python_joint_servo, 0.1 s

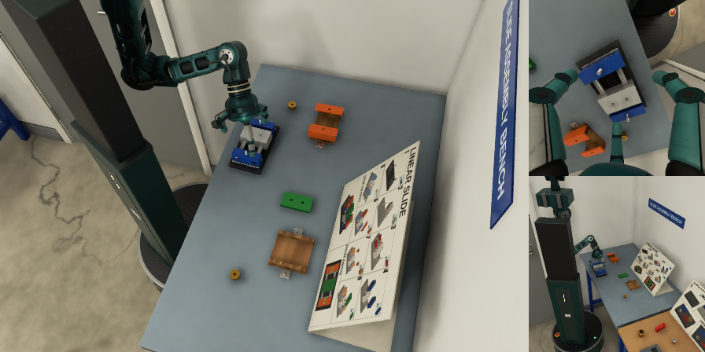R joints 52 -15 126 -37 -94 -119, 169 -220 91, 0 0 -100, 52 85 0, 120, tips 0 -71 154, 58 33 154, -58 33 154. Torso joints 844. Base. Camera -325 -876 1128, 34 42 -84, 70 -71 -6
arm.servo_j([0.903, -0.257, 2.203, -0.647, -1.643, -2.078])
arm.gripper.move(0.120)
arm.move_thumb(0.000, -0.071, 0.154)
arm.move_index(0.058, 0.033, 0.154)
arm.move_middle(-0.058, 0.033, 0.154)
torso.move(0.844)
base.move(0.000, 0.000, 0.000)

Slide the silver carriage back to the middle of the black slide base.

arm.servo_j([0.829, -0.262, 2.201, -0.615, -1.587, -2.139])
arm.gripper.move(0.129)
arm.move_thumb(0.000, -0.073, 0.153)
arm.move_index(0.062, 0.036, 0.153)
arm.move_middle(-0.063, 0.037, 0.152)
